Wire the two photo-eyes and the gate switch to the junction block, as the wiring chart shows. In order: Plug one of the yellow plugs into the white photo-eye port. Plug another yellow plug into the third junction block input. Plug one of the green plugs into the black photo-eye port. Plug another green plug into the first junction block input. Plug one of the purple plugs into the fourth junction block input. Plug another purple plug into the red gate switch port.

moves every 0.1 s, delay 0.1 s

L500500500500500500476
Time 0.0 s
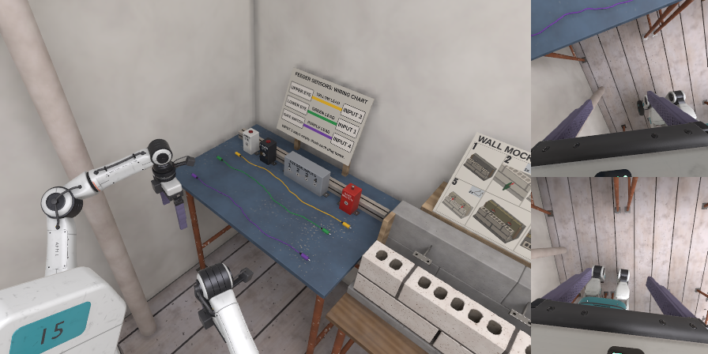C541 R473730356499600501555501417128e501696296 L421728465499600500556501417128e358680430

L503501496501500498500
L507502490503500495460
L510503483506500492460
L514504478507500490460
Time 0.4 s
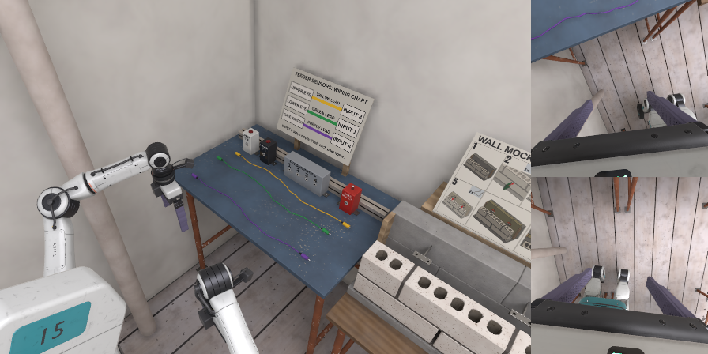C541 R473730356499600501555501417128e501696296 L423729462504600503556501417116e355680430

L516505476508500489460
L516505476508500488460
L516505475508500488478
L516505475507500488500
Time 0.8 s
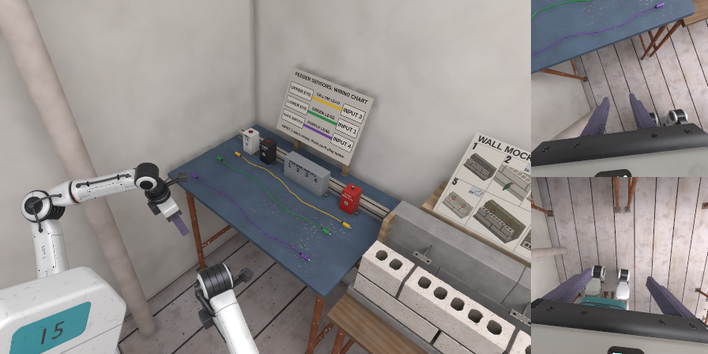C541 R473730356499600501555501417128e501696296 L429731453518597515556502417046e345682428

L513504479506501490500
L509503485504501493500
L505502491502500496500
hold
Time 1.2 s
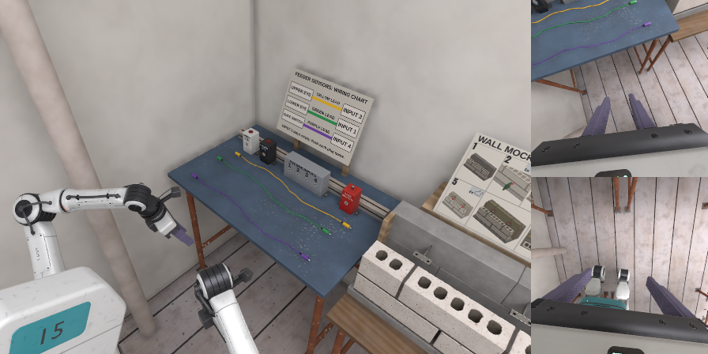C541 R473730356499600501555501417128e501696296 L435733444533591524556502417044e339683427

hold
hold
L500500500
hold
hold
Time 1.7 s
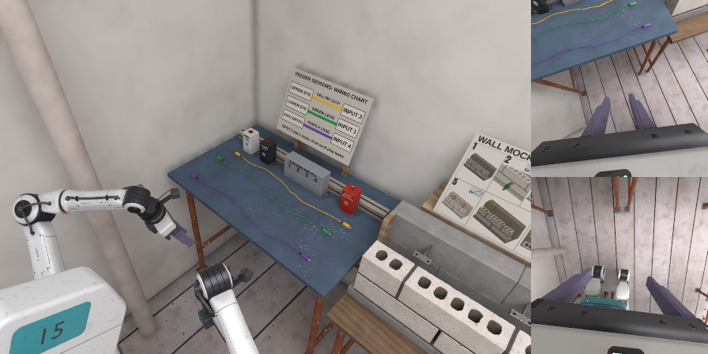C541 R473730356499600501556501417128e501696296 L435733443533591524557501418044e339683427

L498500503499499499500
L495500505498497498500
L493500508498495498500
L491501509497493497500e490505499
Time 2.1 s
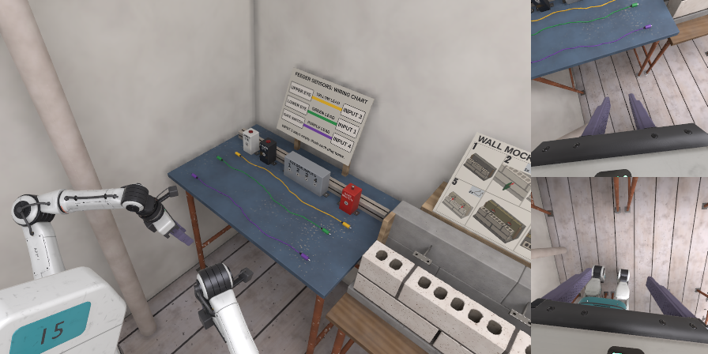C541 R473730356499600501556501417128e501696296 L433733445534591524559499419044e337685427

L489502511496492496500
L488503513495491496500e486511500
L487505514494490496500e486512499
L486506513493489495500e484515500
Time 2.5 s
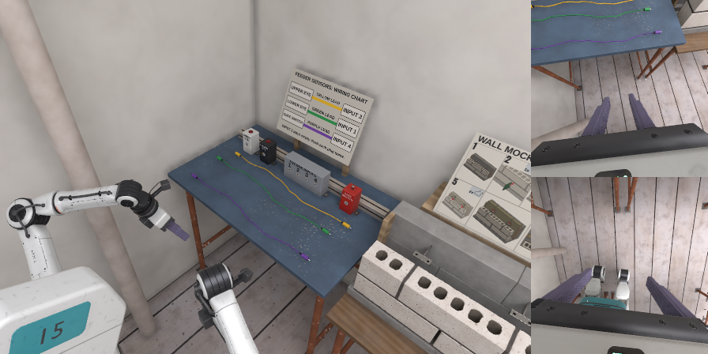C541 R473730356499600501555501417128e501696296 L428734450537590522568490428044e332689427

L485508513491489494500e483518501
L486511512490488494500
L488513510489488494500e485523503
L491516508488489494500e487524503
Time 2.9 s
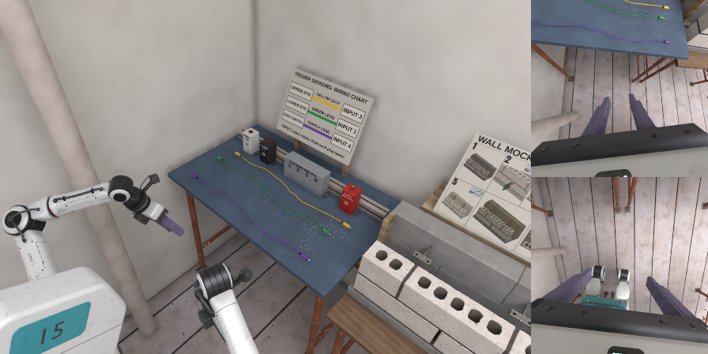C541 R473730356499600501556501417128e501696296 L423738454541589517577475441044e325697428

L494518505487489493500e489527505
L498521502486489494500
L503523498485491494500
L508524494485493495500e501533509
